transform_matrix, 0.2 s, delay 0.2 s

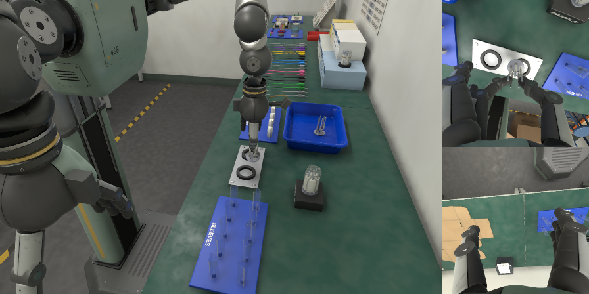R 333 -512 269, 0 0 -100, 0 100 0, 126, tips 0 -75 145, 23 74 147, 0 74 147, -23 74 147. L 475 -13 117, 0 0 -100, 21 -98 0, 9, tips 0 14 144, 23 -78 145, 0 -13 146, -23 -78 145. Base. Camera 560 -671 568, -21 79 -58, 97 24 -3
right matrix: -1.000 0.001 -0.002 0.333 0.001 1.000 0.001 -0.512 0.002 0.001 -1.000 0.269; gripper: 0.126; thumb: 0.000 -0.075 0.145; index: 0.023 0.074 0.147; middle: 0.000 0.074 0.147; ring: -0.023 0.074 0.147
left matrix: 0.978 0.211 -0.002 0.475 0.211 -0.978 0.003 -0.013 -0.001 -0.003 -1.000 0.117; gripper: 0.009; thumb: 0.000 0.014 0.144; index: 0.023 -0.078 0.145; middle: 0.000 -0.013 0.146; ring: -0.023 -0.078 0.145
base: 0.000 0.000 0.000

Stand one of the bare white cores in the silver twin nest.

right matrix: -1.000 0.001 -0.002 0.333 0.001 1.000 0.002 -0.512 0.002 0.002 -1.000 0.269
left matrix: 0.984 0.181 -0.003 0.455 0.181 -0.984 0.001 -0.035 -0.003 -0.001 -1.000 0.094; gripper: 0.000; thumb: 0.000 0.008 0.142; middle: 0.000 -0.003 0.142
base: 0.000 0.000 -0.001
